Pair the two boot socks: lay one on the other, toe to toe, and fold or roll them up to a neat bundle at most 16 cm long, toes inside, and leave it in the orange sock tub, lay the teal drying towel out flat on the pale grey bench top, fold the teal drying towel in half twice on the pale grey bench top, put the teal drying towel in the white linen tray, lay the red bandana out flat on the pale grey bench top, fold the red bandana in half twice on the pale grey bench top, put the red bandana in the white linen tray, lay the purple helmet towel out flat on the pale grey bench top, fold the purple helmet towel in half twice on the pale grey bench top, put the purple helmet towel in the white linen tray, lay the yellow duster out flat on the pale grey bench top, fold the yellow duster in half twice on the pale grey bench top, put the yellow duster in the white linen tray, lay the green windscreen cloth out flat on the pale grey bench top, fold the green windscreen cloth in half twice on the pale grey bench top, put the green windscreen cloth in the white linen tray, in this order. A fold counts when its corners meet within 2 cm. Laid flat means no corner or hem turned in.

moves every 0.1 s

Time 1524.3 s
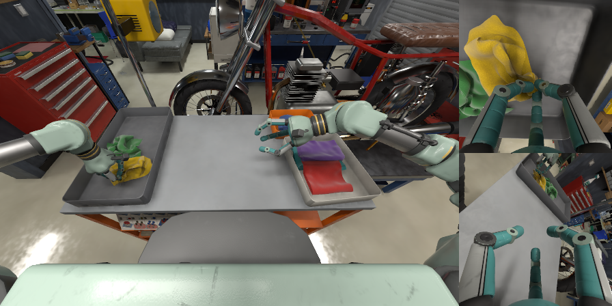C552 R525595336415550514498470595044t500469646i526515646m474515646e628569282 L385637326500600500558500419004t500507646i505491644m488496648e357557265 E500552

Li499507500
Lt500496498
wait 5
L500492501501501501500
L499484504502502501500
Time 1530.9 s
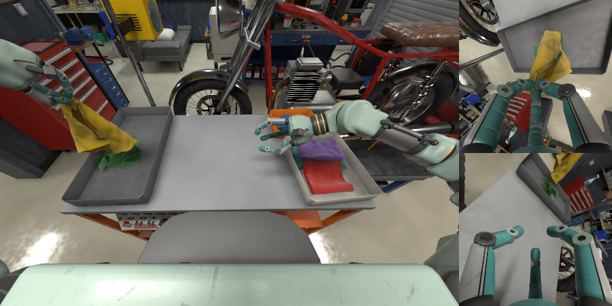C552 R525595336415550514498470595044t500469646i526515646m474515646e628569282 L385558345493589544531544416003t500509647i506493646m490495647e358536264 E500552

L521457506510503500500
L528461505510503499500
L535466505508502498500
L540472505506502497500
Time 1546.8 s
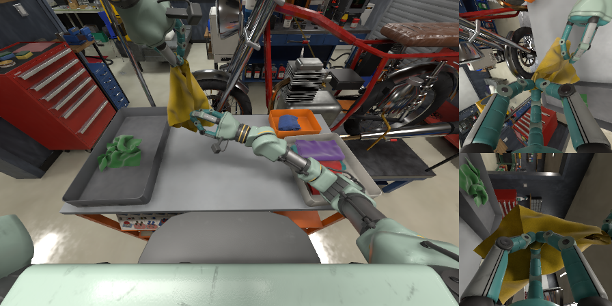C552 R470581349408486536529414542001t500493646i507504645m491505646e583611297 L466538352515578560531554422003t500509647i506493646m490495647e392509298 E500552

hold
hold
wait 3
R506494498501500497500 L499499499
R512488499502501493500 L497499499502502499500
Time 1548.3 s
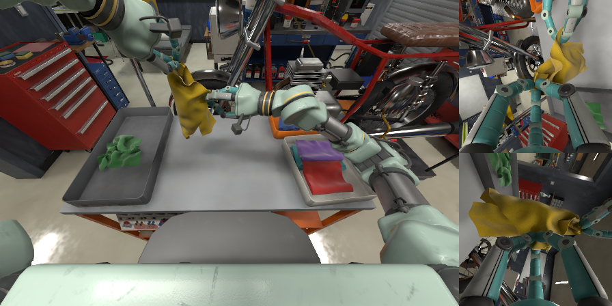C552 R486566350411521541493406533001t500493646i507504645m491505646e598583307 L463541352529570566528559425003t500509647i506493646m490495647e382521296 E500552

R527465501504503478500 L497510498506506495500
R524465500505503478500 L498512498506506495500
R521463500504503478500 L498513498507506494500
R517461500505503478500 L500515498508507494500
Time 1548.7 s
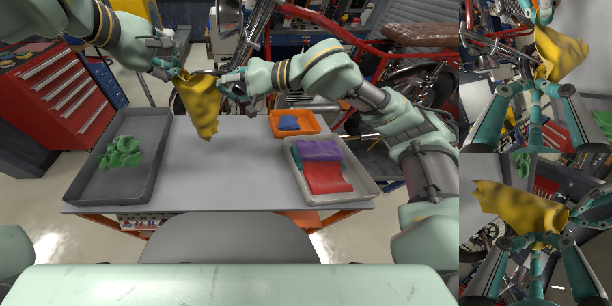C552 R494555351420539545472409529001t500493646i507504645m491505646e603560310 L462544352537563568527563427003t500509647i506493646m490495647e377529294 E500552

R513459501504503478500 L503516499509509493500
R510458501505502478500 L508519499510510492500
R508456501504502479500 L514522499510511491500
R507456500504502479500 L518525498510511491500
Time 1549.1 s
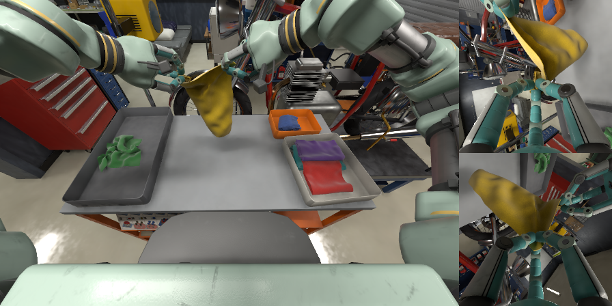C552 R498544352431553549453416526001t500493646i507503645m491505646e600538311 L464549352548554569525567430003t500509647i506493646m490495647e372541292 E500552

R505461500504503483500 L518522498509509492500
R504469500503502487500 L516517498507507494500
R502481499502501492500 L510510498
hold
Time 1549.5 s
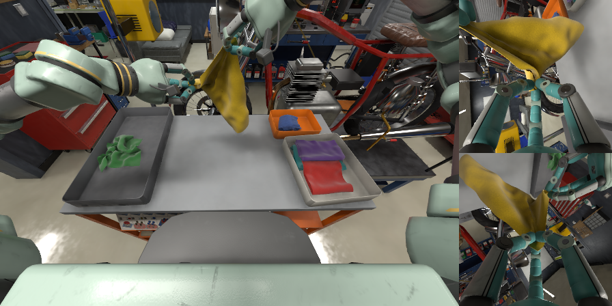C552 R500533352443563553439425524001t500493646i508503645m491505646e596523309 L470556352559543569524572434003t500509647i506493646m490495647e372551292 E500552

R502496499 L503501499
hold
hold
hold
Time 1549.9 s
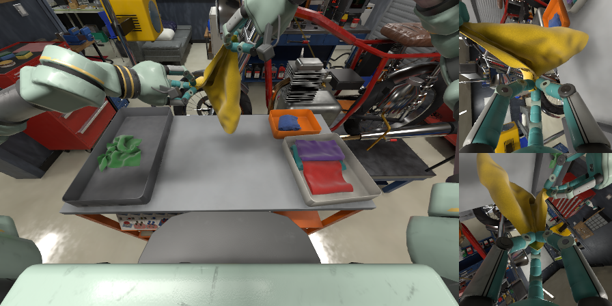C552 R500532352445564553437426524001t500493646i507503645m491505646e595522309 L470557352560542568524572435003t500509647i506493646m490495647e371552292 E500552

hold
hold
L502498498
hold
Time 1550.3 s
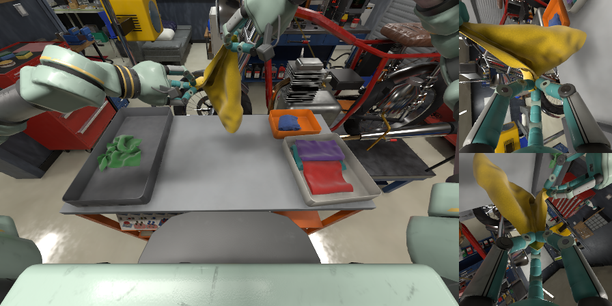C552 R500531352445564553437426524001t500493646i507503645m491505646e595522309 L470557352560542568524572435003t500509647i506493646m490495647e371552292 E500552

hold
hold
L501499499
hold
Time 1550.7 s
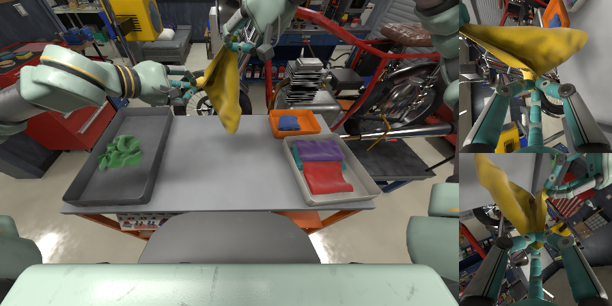C552 R500532352445564553437426524001t500493646i507503645m491505646e595522309 L471557352560542568524572435003t500509647i506493646m490495647e372552292 E500552

hold
hold
hold
L499499498501500500500t500507499i508499500m496497499
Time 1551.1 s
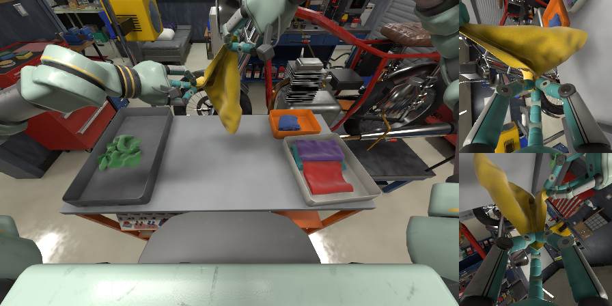C552 R500532352445564553437426524001t500493646i507503645m491505646e595522309 L471557352560542568524572435003t500509647i506493646m490495647e372552292 E500552

L497499498t500518499i517494500m488491499
L494499498502501499500t500529498i527488500m478485499
L492499498502502499500t500528500i527485500m475484500
L491500497502502498500t500517500i517490500m483490500
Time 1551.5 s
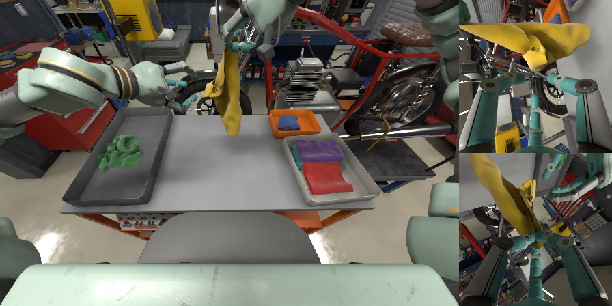C552 R500531352445564553437426524001t500493646i507503645m491505646e595522309 L469557352560541569524573436051t500535646i529484646m473483646e370553290 E500552

L491500497502502498500i507495500m491496500
L491501497t500501500
L492501497502502499500
L493500497
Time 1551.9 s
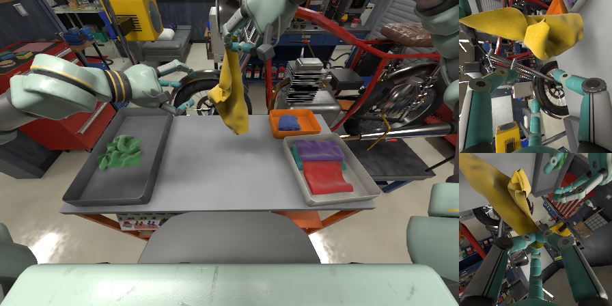C552 R500531352445564553437426524001t500493646i507503645m491505646e595522309 L466558352562538568524573437067t500542646i536479646m464479646e367554286 E500552

L494500497
L497500497501501499500
L499499498
hold
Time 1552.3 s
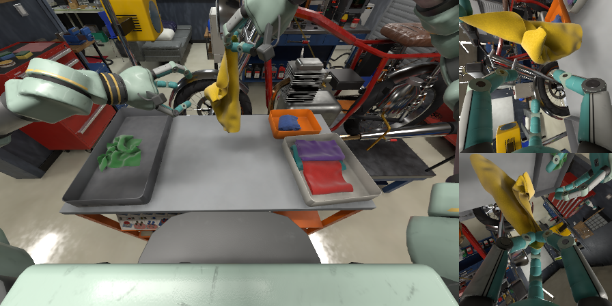C552 R500531352445564553437426524001t500493646i507503645m491505646e595522309 L464558351564537568524574437067t500542646i536479646m464479646e366555283 E500552

L501498499500500500500
hold
hold
L496502496503502498500t500497500i498501500m503501500
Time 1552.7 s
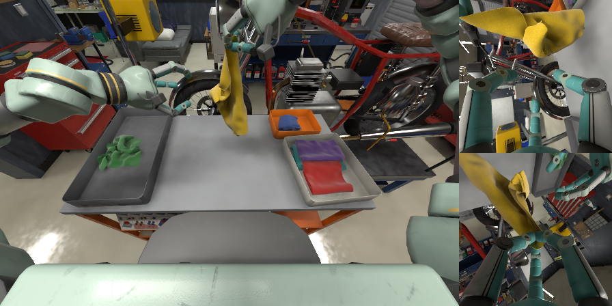C552 R500532352445564553437426524001t500493646i507503645m491505646e595522309 L464558351564537568524574437067t500542646i536479646m464479646e365555283 E500552

L490507493505506496500t500489500i490506500m510505500
L484515488509510492500t500489500
L480521485512512490500t500496500i497502500m503502500
L483522485512512490500t500495499i493504498m507504498
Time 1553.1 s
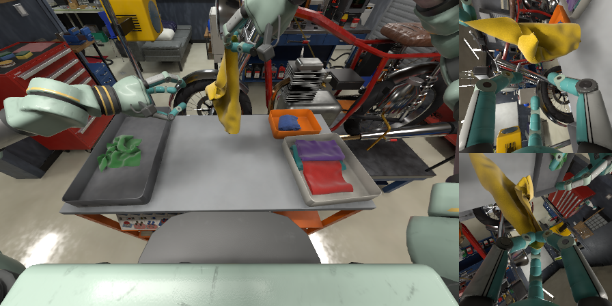C552 R500532352445564553437426524001t500493646i507503645m491505646e595522309 L460562349572527564524577441048t500532646i528484646m472484646e360560273 E500552

L490521486511511491500t500498500i498501500m502501500
L497518487509511492500t500496499i494503499m505503499e493495483
Re498504503 L499517492508507493500t500500501i500500501m499500501
Re498504504 L499513496507504495500t500496499i495503499m505503499e499506495
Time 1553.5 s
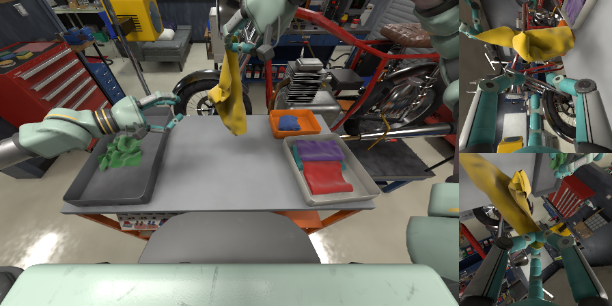C552 R500532353445564553437426524001t500493646i507503645m491505646e595523310 L458569345581513557525581446041t500529646i524486646m476486645e357560265 E500552

L499511497506503496500t500489497i487508495m514508495e503531495
L501509495504504497500t500498500i498501500m502501500e503535495
L501507494504505497500t500504502i504497502m496498502
L501507493504505497500
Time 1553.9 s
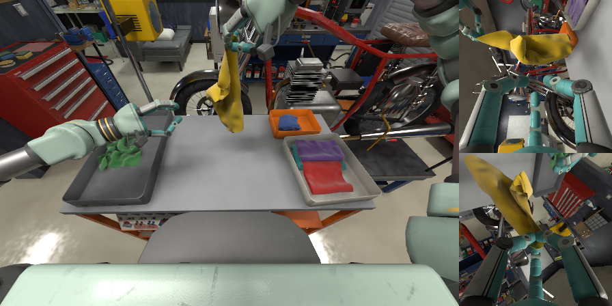C552 R500531352445564553437426524001t500493646i507503645m491505646e595523310 L457572344583507555526582449031t500525646i520489645m480488645e357568262 E500552

L502507494504504497500i505497502m495497502
L502507495504503497500t500501500
L502508495504503497500
L503513494505505496500
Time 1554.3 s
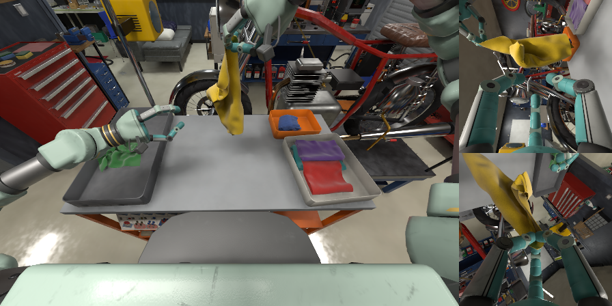C552 R500532353445564553437426524001t500493646i507503645m491505646e595523310 L457575343586502552527583452041t500529647i524486647m476486647e359579260 E500552

L504524491508508494500
L505532490510510492500
L505533489510509491500
L505526491508507493500
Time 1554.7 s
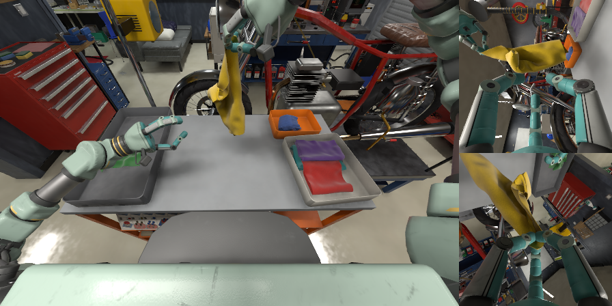C552 R500532353445564553437426524001t500493646i507503645m491505646e595523310 L459583340590491543529585457041t500529647i524486647m475486647e368600256 E500552

L505516493505504495500
hold
hold
hold
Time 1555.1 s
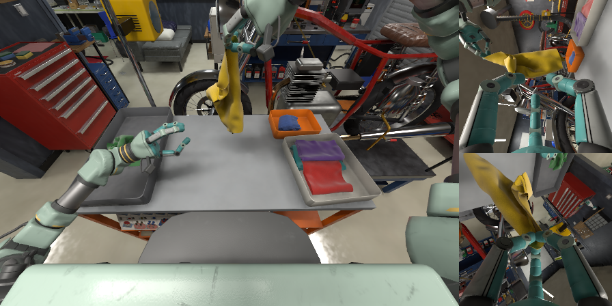C552 R500532353445564553437426524001t500493646i507503645m491505646e595523310 L460587338591485539531586460041t500529647i524486647m475486647e374609254 E500552

hold
hold
hold
hold
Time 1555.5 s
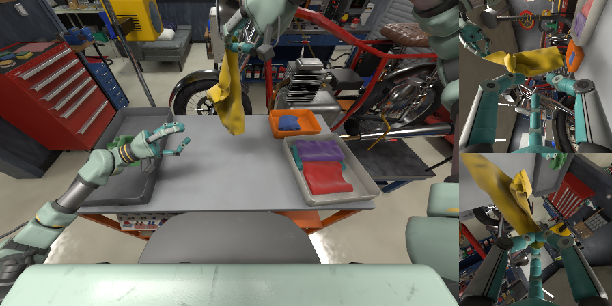C552 R500532353445564553437426524001t500493646i507503645m491505646e595523310 L460587338591485539531586460041t500529647i524486647m475486647e374609254 E500552

hold
hold
hold
hold
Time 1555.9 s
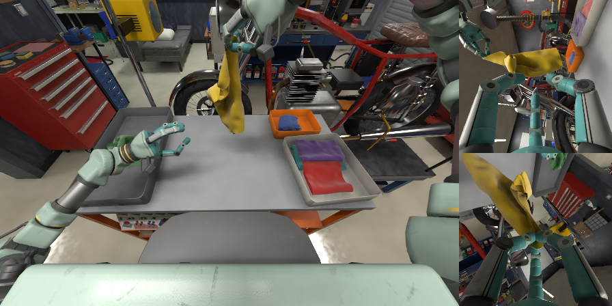C552 R500532353445564553437426524001t500493646i507503645m491505646e595523310 L460587338591485539531586460041t500529647i524486647m475486647e374609254 E500552

hold
hold
hold
hold
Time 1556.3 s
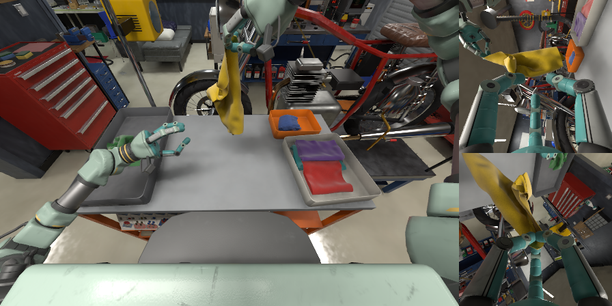C552 R500532353445564553437426524001t500493646i507503645m491505646e595523310 L460587338591485539531586460041t500529647i524486647m475486647e374608254 E500552

hold
hold
hold
R501499498502497498500
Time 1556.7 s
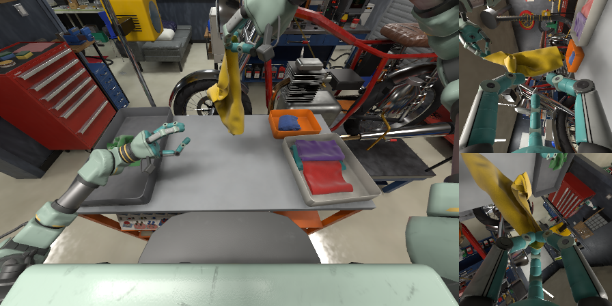C552 R500532353445564553437426524001t500493646i507503645m491505646e595523310 L460587338591485539531586460041t500529647i524486647m475486647e374608254 E500552

R501499498503493496500
R501499499505488492500
R501498499507484490500
R501499499508482488500
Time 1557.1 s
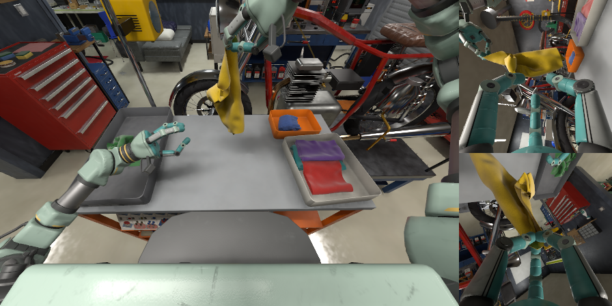C552 R500532353444566550429431511001t500493646i507503645m491505646e594524311 L460587338591485539531586460041t500529647i524486647m475486647e374608254 E500552

R501499499509481488500
R501499499508481488500
R501498499508481488500
R501498499508481488500
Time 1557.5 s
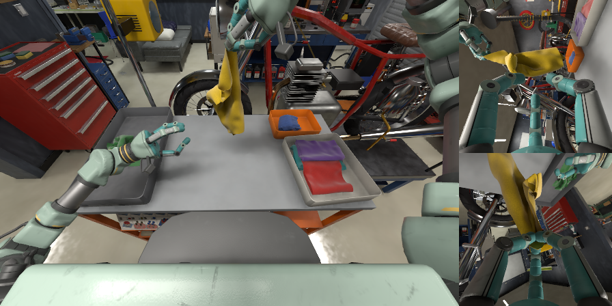C552 R500532353443570544420442489001t500493646i507503645m491505646e593525312 L460587338591485539531586460041t500529647i524486647m475486647e374608254 E500552

R501498499509481488500
R501498499509481488500
R501498499509481488500
R501499500509480489500
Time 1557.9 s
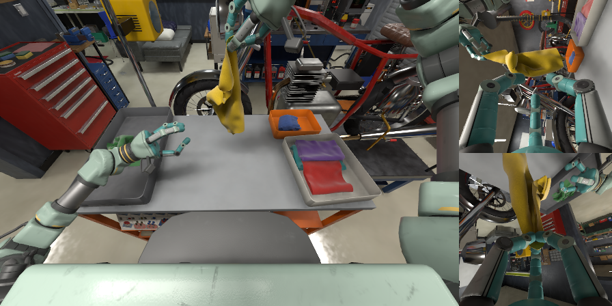C552 R500531353444573538418455466001t500493646i507503645m491505646e590525313 L460587338591485539531586460041t500529647i524486647m475486647e374608254 E500552

R501499499509480490500
R501499499509479490500
R502498499509479490500
R501498499509479491500
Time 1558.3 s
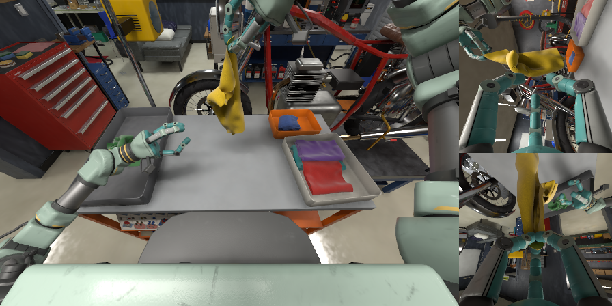C552 R500532353444576533424469443001t500493646i507503645m491505646e588526315 L460587338591485539531586459041t500529647i524486647m475486647e374608254 E500552

R501498499509479491500
R501498499509480491500
R501499499509480491500
R501498499509480491500
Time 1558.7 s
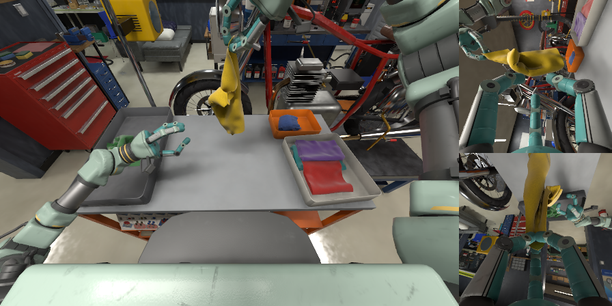C552 R500531353445579527437483424001t500493646i507503645m491505646e585527316 L460587338591485539531586460041t500529647i524486647m475486647e374608254 E500552

R500499498509480491500
R501498499507483492500
R501499499506487494500
R502498499503492497500
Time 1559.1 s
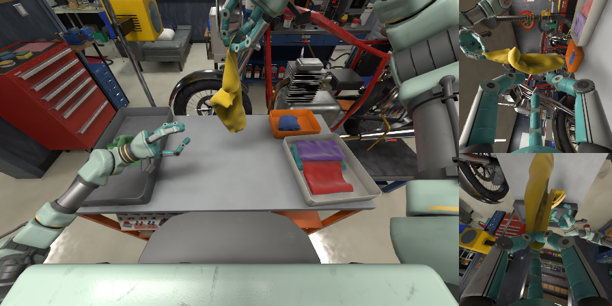C552 R500531353447582524450493414001t500493646i507503645m491505646e582526317 L460587338591485539531586460041t500529647i524486647m475486647e374608253 E500552

hold
hold
hold
hold
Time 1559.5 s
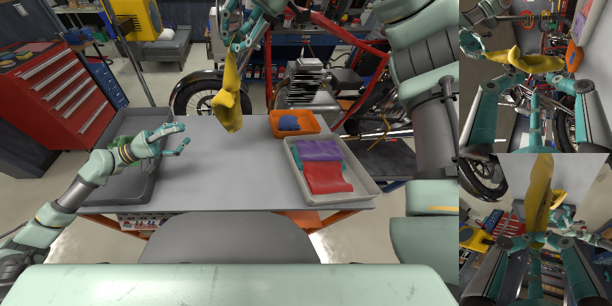C552 R500531353447582523453495412001t500493646i507503645m491505646e582526317 L460587338591485539531586460041t500529647i524486647m475486647e374608254 E500552

hold
hold
R502499499
hold
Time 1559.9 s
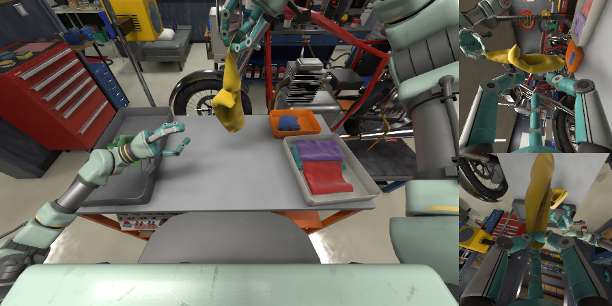C552 R500531353447582523453494412001t500493646i507503645m491505646e582526317 L460587338591485539531586460041t500529647i524486647m475486647e374608253 E500552

hold
hold
hold
hold
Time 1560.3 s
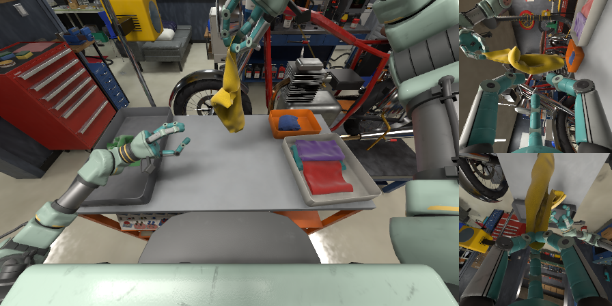C552 R500531353447582523453494412001t500493646i507503645m491505646e582526317 L460587338591485539531586460041t500529647i524486647m475486647e374608253 E500552

hold
hold
hold
hold
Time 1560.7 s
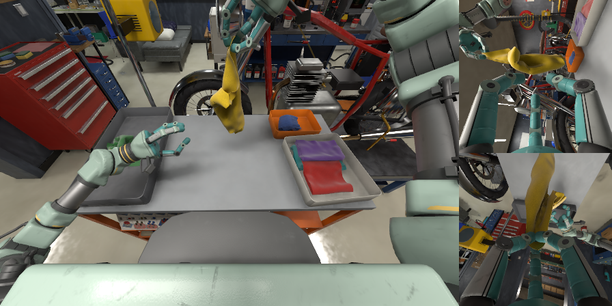C552 R500531353447582523453494412001t500493646i507503645m491505646e582527317 L460587338591485539531586460041t500529647i524486647m475486647e374608253 E500552

hold
hold
hold
hold
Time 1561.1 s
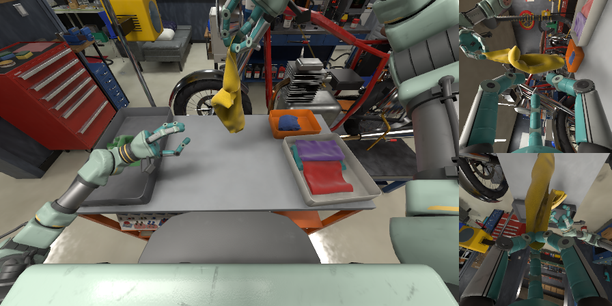C552 R500531353447582523453494412001t500493646i507503645m491505646e582526317 L460587338591485539531586460041t500529647i524486647m475486647e374608253 E500552

hold
hold
hold
hold
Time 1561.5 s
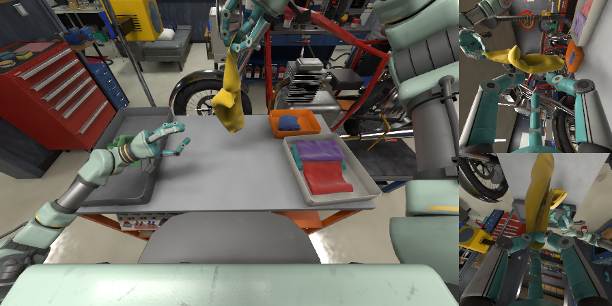C552 R500531353447582523453494412001t500493646i507503645m491505646e582526317 L460587338591485539531586460041t500529647i524486647m475486647e374608253 E500552

hold
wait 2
R502499498502496499500
R502499498504492499500e496509504
R502500498507486498500
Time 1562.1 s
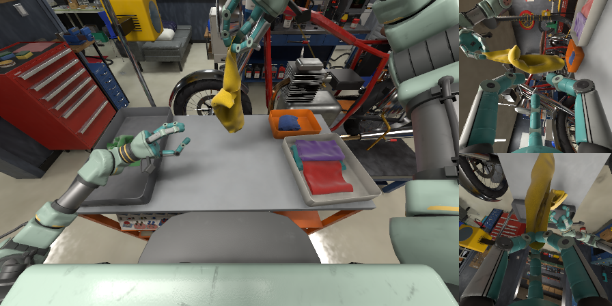C552 R500531353447582523455495411001t500493646i507503645m491505646e582527317 L460587338591485539531586460041t500529647i524486647m475486647e374608254 E500552

R502500497509482498500
R502501497510479498500
R502501497510478498500
R501501497510478498500
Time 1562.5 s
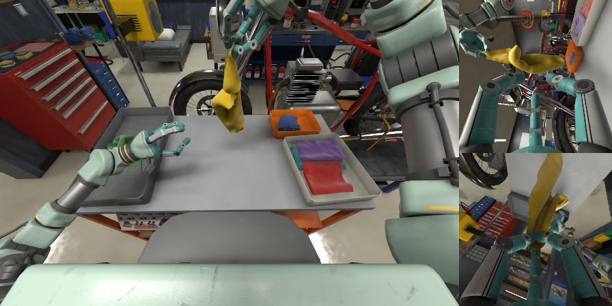C552 R500532353444581519476507403001t500493646i507503645m491505646e580531319 L460587338591485539531586460041t500529647i524486647m475486647e374608253 E500552

R501501497511478497500
R501501497511478497500
R501501498511478497500
R501501498510479498500
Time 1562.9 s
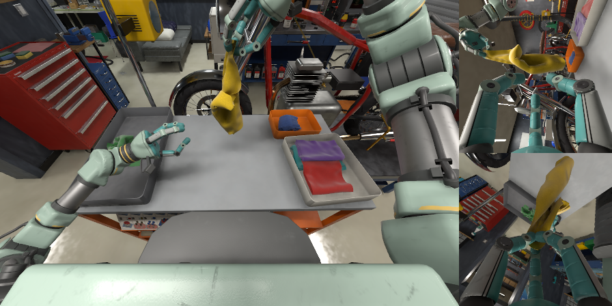C552 R500533352443581515501519402001t500493646i507503645m491505646e579534320 L460587338591485539531586460041t500529647i524486647m475486647e374608253 E500552

R502500498510479498500
R501500497510478498500
R501500497511478497500
R501501498511478497500
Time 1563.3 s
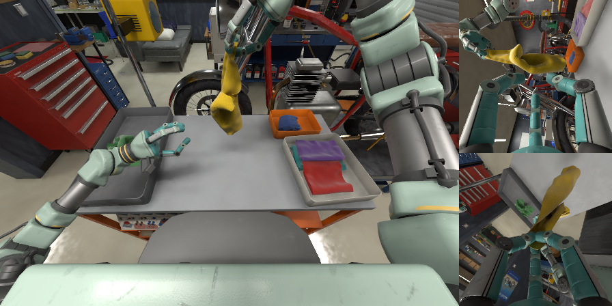C552 R500533352442581510525529408001t500493646i507503645m491505646e576536321 L460587338591485539531586459041t500529647i524486647m475486647e374608253 E500552

R501501498511478498500
R502501498510478498500
R502501498510478498500
R502501498510479497500
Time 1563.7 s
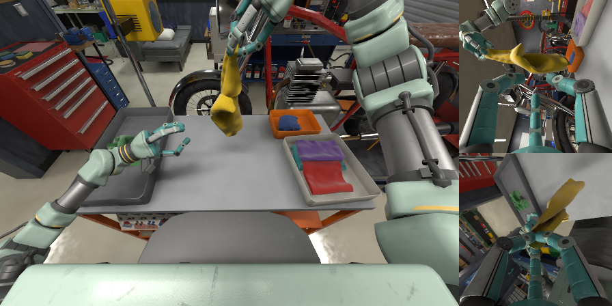C552 R500534351442582505548538421001t500493646i507503645m491505646e574538322 L460587338591485539531586460041t500529647i524486647m475486647e374608253 E500552

R501500497510479497500
R501500497510478497500e493498501
R501500497510479498500e496496500
R502501497509482498500e499496499
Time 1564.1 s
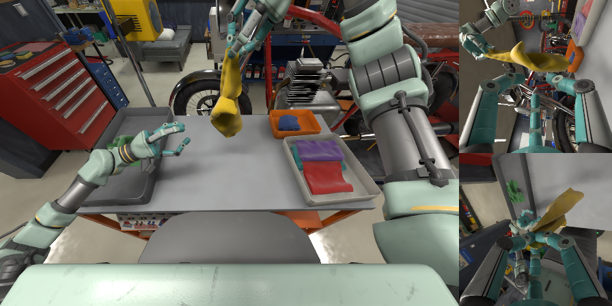C552 R500534351445583500566544440001t500493646i507503645m491505646e572537323 L460587338591485539531586460041t500529647i524486647m475486647e374608253 E500552

R503500498507486499500e500497499
Re499498500
R502498498
R501499498501499500500
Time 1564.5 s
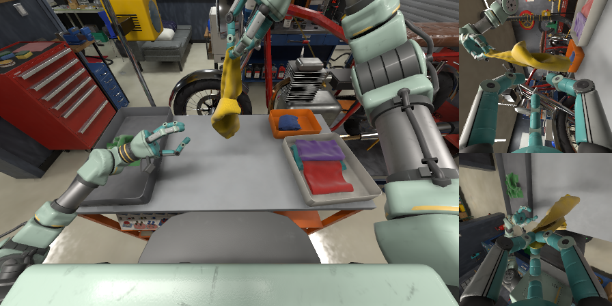C552 R500534350445584499573547451001t500493646i507503645m491505646e572536322 L460587338591485539531586460041t500529647i524486647m475486647e374608254 E500552

hold
hold
hold
hold
hold
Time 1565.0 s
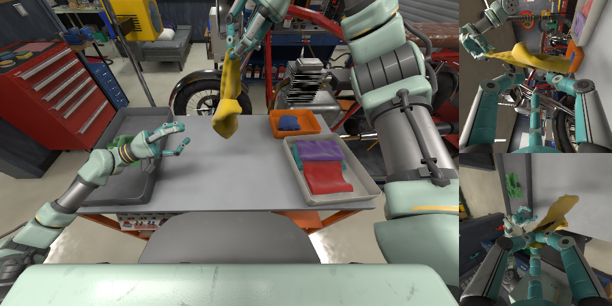C552 R500535350446584499574547451001t500493646i507503645m491505646e572536322 L460587338591485539531586459041t500529647i524486647m475486647e374608253 E500552

hold
hold
hold
hold
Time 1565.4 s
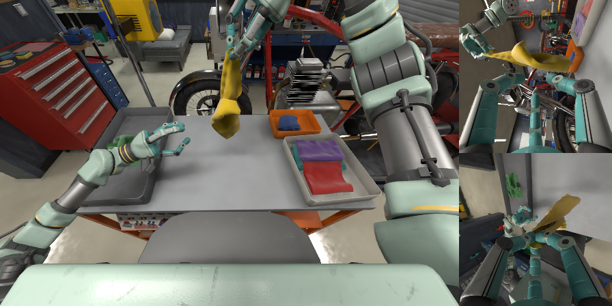C552 R500535350445584499574547451001t500493646i507503645m491505646e572536322 L460587338591485539531586460041t500529647i524486647m475486647e374608253 E500552

hold
hold
hold
L503494495503499503500t500503500i503498500m497498500
